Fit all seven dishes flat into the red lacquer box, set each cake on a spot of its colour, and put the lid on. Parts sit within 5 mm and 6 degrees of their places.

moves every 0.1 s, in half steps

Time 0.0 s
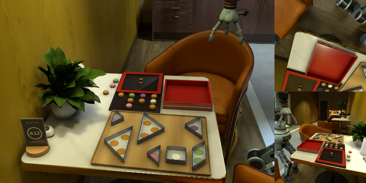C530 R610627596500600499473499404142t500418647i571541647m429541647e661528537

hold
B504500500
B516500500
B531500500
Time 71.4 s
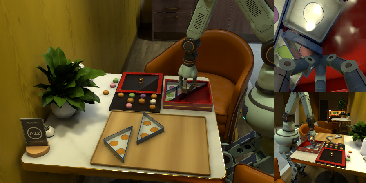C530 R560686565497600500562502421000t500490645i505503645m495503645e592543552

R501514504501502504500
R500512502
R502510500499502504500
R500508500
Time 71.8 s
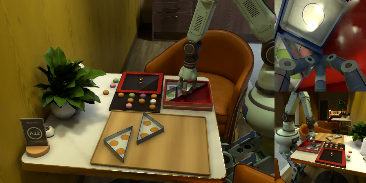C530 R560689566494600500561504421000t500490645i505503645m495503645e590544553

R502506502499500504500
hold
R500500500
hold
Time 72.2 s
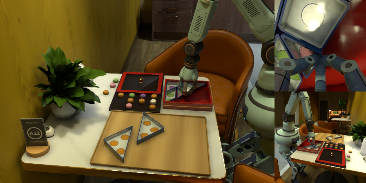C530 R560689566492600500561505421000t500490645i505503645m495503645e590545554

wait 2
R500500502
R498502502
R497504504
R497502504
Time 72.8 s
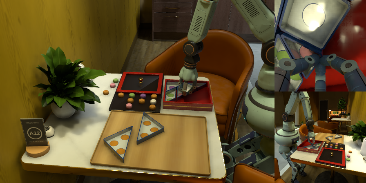C530 R559690566492600500561505421000t500490645i505503645m495503645e590545554

R497502504
R497502504
R497502504
hold
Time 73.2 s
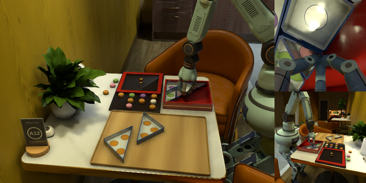C530 R559690567492600500561505421000t500490645i505503645m495503645e589545555

hold
R500502500
R500504500
hold
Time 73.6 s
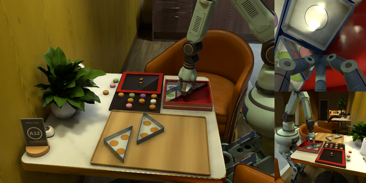C530 R559690567492600500561505421000t500490645i505503645m495503645e589545555

R502504500
hold
hold
hold
Rt500511494i486492490m514492490
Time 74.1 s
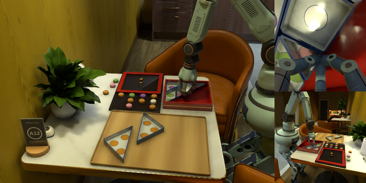C530 R559690567492600500561505421000t500490645i505503645m495503645e589546555

Rt500499500i499500500m501500500
Rt500498500i502501500m498501500
Rt500497500i503502500m497502500
Rt500491500i509505500m490505500
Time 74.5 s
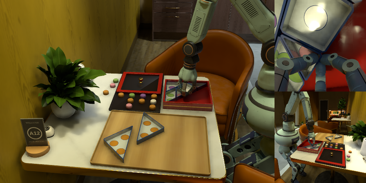C530 R559691567492600500561505421004t500487646i508505646m493505646e589546555

R500502500500502500500t500489500i509505500
Rt500494501i508504501m492504501
Rt500499501
hold
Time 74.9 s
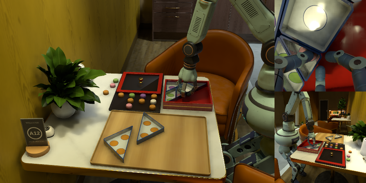C530 R559691567492600500560505420024t500479647i517509647m484510646e589546555

Rt500501500i501501500m498501500
hold
Rm499500500
hold
R500494498
R500486498500500498500
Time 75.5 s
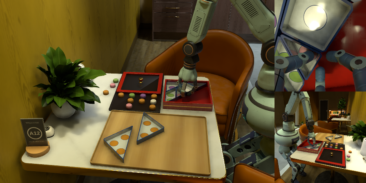C530 R559690567492600500560505420025t500479647i518510646m482510646e589545555

R502476500501500496500
R500468502501500496500
R500466500499500496500
R498474500499500496500
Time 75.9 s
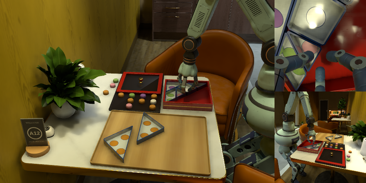C530 R559683567495600500560503420025t500479647i518510646m482510646e594542553

R498484500501500496500
hold
hold
hold
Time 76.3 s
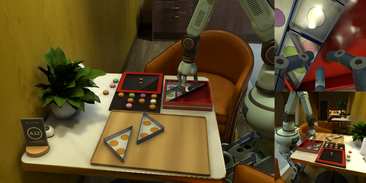C530 R559682567496600500560502420025t500479647i518510646m482510646e595541552

R497492495500502500500t500488500i511506500m490506500
R492482488500506500500t500477500i521512500m480512500
R483474479498508500500
R475470471498512500500
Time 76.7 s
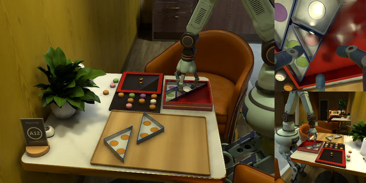C530 R556678563497600500556502417067t500458647i536521647m465520647e597539550

R462476453498520500500
R450484436498526498500i501501500
R441492429498528498500
R439500430498528500500
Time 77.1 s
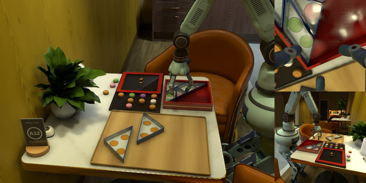C530 R545675550498600500540501408072t500456647i538522647m462522646e595539544

R439504430498530500500
R437502428498530500500
R437502428498530502500
R439502428498530502500
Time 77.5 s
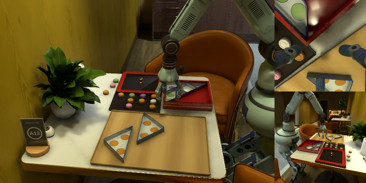C530 R531675534498600500518500402072t500456647i538522647m462522646e588544538

R437502428498530500500
R437502430498528500500
R439502428500530500500
R439502428500530500500
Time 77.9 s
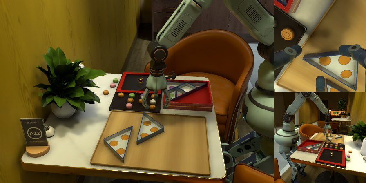C530 R518675519499600501495501400072t500456647i538522647m462522646e580550531

R437504428498530502500
R439504430498528502500
R439502430498528502500
R441502433498530500500
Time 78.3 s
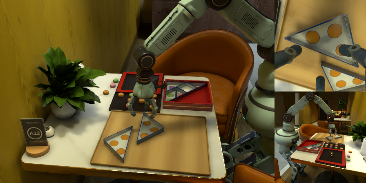C530 R505676503499600500473500404072t500456647i538522647m462522646e572559523

R439502430498530500500
R437502428500528500500
R439500428500528502500
R439500430500528502500
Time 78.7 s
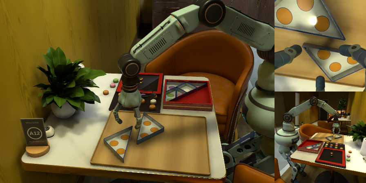C530 R493676490500600500455500411072t500456647i538522647m462522646e565572514

R446500438498526500500
R456502448498522500500
R468502460500516502500
R478500474500510502500
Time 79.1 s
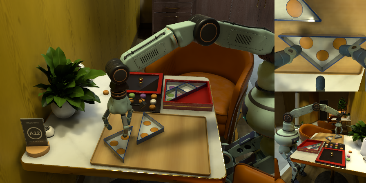C530 R483676478500600500441500419072t500456647i538522647m462522646e560587507

R488498488
hold
hold
hold
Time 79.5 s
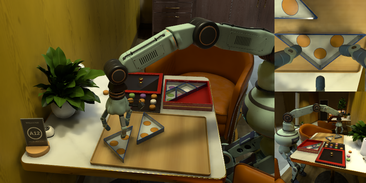C530 R482676476500600500439500421072t500456647i538522647m462522646e560589506

R500508500
R500516500
R498524500
R498530500
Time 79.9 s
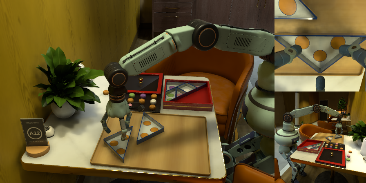C530 R481679476500600500439500420072t500456647i538522647m462522646e559591506

R500538500
R500542500
R498538500
R498530500
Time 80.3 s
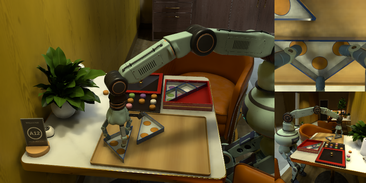C530 R481688476500600500439500420072t500456647i538522647m462522646e558596506

R500522500
R500518500
R500514500
R500510500
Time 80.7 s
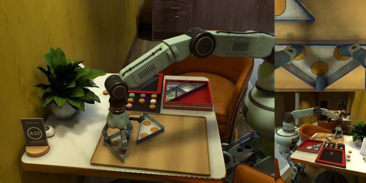C530 R481692476500600500439500420072t500456647i538522647m462522646e557599505

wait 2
R500500500
hold
Rt500494500i506502500m495503500
Rt500487500i514507500m488507500
Rt500488500i516508499m489506500
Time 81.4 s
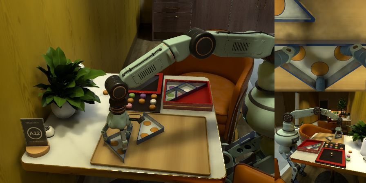C530 R481692476500600500439499421078t500453647i540524647m460524647e557599505

Ri514507499
Rt500495500i512504499m491505500
Rt500495500m489506500
Rt500494500i509500499m488507500
Rt500494499m486508499
Rt500493499i509499499m485509499
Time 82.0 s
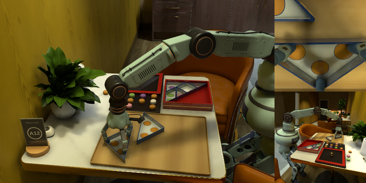C530 R481692476499600500439499421092t500445647i550531647m458524647e557599505

Ri509498499m483509498
Rt500493499m482510498
Rt500492499i509497499m480511497
Rm479512497
Rt500492499i509496498m478513496
Rt500491499i509496499m476514496
Ri509496499m475515496
Ri509496499m474517495
Ri509495499m472518494
Rt500490500m471519494
Rm470519493
Ri509494500m468520493
Rt500490499m467521492
Rm466522492
Ri509493499m465523490
Rt500489499m464524490
Rm463525489
Ri509492499m462526488
Rt500488498m460526487
Rm459527486
Ri510491499m459528486
